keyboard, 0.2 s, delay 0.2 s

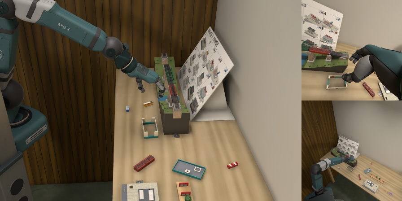R 5 674 1122, 12 95 28, 94 -1 -35, 53, tips 15 13 124, 21 80 125, 3 81 126. Base. Camera 867, 0 54 84, 100 -1 0

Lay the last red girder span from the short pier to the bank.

> a16 f1 s45 i1 e7 l1
